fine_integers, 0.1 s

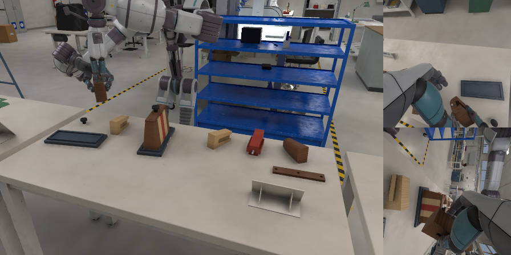R 669 -48 240, 60 61 -51, -70 71 3, 36, tips 22 27 153, 29 85 154, 6 84 154. L 733 1 348, -40 -41 -82, -59 -57 57, 94, tips 22 -1 154, 30 -115 155, 6 -115 154. Base. Camera 1639 748 627, -84 -31 -44, -35 94 1
66882,-4753,23972,-7946,19941,4912,3639,2168,2744,15313,2943,8480,15426,621,8365,15396,73345,121,34847,23561,-9945,-2927,9393,2162,-107,15362,2976,-11540,15468,591,-11542,15442,0,0,0

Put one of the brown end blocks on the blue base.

66992,-4997,24233,-8017,19774,4904,2195,2528,6357,14189,2883,5803,14534,663,7122,14966,73290,164,34881,23560,-9947,-2929,9399,2171,-109,15366,2974,-11544,15469,592,-11566,15442,-14,16,0
